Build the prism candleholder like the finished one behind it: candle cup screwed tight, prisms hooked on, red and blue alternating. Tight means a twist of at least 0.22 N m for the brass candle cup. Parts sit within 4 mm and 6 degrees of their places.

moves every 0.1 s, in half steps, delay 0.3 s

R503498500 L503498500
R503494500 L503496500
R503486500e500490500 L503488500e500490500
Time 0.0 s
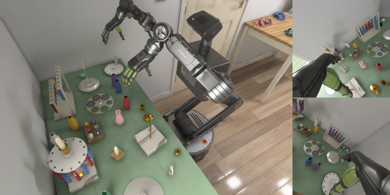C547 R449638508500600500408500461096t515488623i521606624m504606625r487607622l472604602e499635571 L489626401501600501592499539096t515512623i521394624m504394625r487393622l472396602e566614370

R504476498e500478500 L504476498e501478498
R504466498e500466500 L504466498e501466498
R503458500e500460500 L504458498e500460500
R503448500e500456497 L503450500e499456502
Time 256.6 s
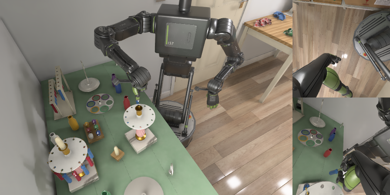C547 R487662406501599490490510599003t518533607i519558608m507545563r490543556l479542551e450601444 L611733468525562574497424565096t515512623i521394624m504394625r487393622l472396602e649671502

R480498518502506501500e481500516 B501500515
R481496516500506500500e482498514 B501500514
R483498513500504500500 B500499512
R485498511500504500500 B500499511
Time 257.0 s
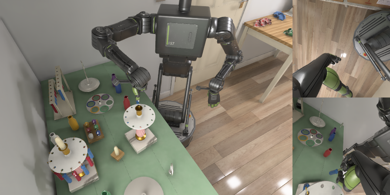C547 R487662406502599490489510599003t518533607i519558608m507545563r490543556l479542551e447600442 L613733471521562576493424564096t515512623i521394624m504394625r487393622l472396602e649671508

R487500511 B500500509
R491500509500502500500 B500500507
R495498507500502500500 B500500504
B501500503
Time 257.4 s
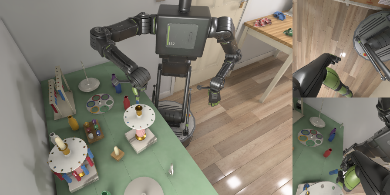C547 R486662406502599490490510599003t518533607i519558608m507545563r490543556l479542551e446600441 L613733473518562576491424564096t515512623i521394624m504394625r487393622l472396602e648671511

hold
hold
R499498502
hold
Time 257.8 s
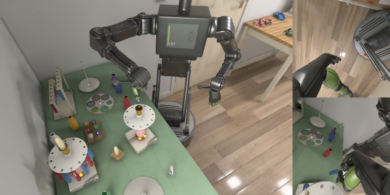C547 R487662406502599490489510599003t518533607i519558608m507545563r490543556l479542551e445600440 L614733474517562576490424564096t515512623i521394624m504394625r487393622l472396602e648671513

hold
hold
R501498498
R503498482502496501500
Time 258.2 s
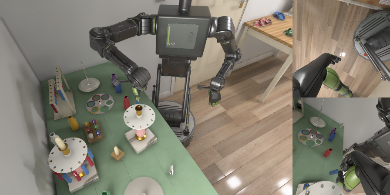C547 R487662406502599490489510599003t518533607i519558608m507545563r490543556l479542551e445600440 L614733474517562576490424564096t515512623i521394624m504394625r487393622l472396602e648671513

R506498467503494502500
R507498463503494502500
R506498467502494504500
R505498476
R502498484
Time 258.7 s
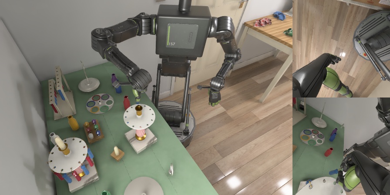C547 R487662402501600491487509599003t518533607i519558608m507545563r490543556l479542551e449601438 L614733474517562576490424564096t515512623i521394624m504394625r487393622l472396602e648671513

R500498490
R501500496
R500504500
R499506502
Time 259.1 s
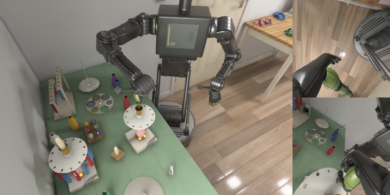C547 R488662396500600493484507598003t518533607i519558608m507545563r490543556l479542551e454602434 L614733474517562577490424564096t515512623i521394624m504394625r487393622l472396602e648671513

R499506502
R502506501
R502506501
R500504503
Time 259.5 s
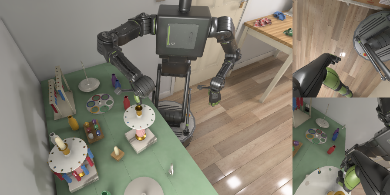C547 R488663396500600493484507598003t518533607i519558608m507545563r490543556l479542551e455602433 L614733474517562577490424564096t515512623i521394624m504394625r487393622l472396602e648671513

R499502502t499505496i500496498
R499502502
hold
hold
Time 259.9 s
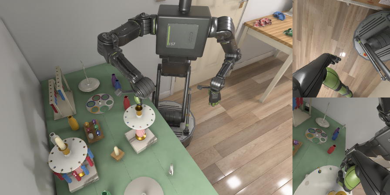C547 R489665396500600492484507598003t518533607i518558608m507545563r490543556l479542551e455603433 L614733474517562576490424564096t515512623i521394624m504394625r487393622l472396602e648671513

Rt500502499i501497499
Rt500500501i500499500
Rt500497501i500502500
Rt500495502i499504500
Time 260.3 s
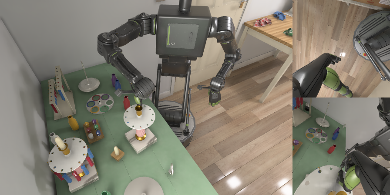C547 R488665395500600492484507598003t517534606i518559609m507545563r490543556l479542551e455603433 L614733474517562576490424564096t515512623i521394624m504394625r487393622l472396602e648671513

Rt500493501i499508500m500499503r500499502l500499501
Rt500493501i499506499m500499506r500498504l501497503
Rt500494500i500503499r500499503l501498505
Rm500500506r500499506l500499503
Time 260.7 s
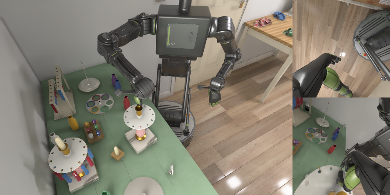C547 R488665396500600493484507598006t517532606i518560609m507545563r490543556l479542551e455603433 L614733474517562576490424564096t515512623i521394624m504394625r487393622l472396602e648671513

R499496502m500500506l500500502
R499490504r500499505l500500502
R499484504t500502500r500500502e498488503
R499482504t500503500r500500502l500500502e498488503
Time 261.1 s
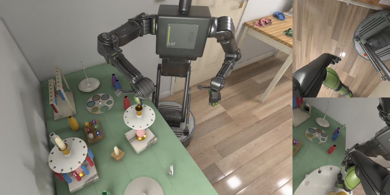C547 R488665396500600492484507598014t517525607i517566608m507544569r490541561l479539555e455603433 L614733474517562576490424564096t515512623i521394624m504394625r487393622l472396602e648671513

R499486504t500503500e499492502
R499494504m500500501l500500502e499496502
hold
hold
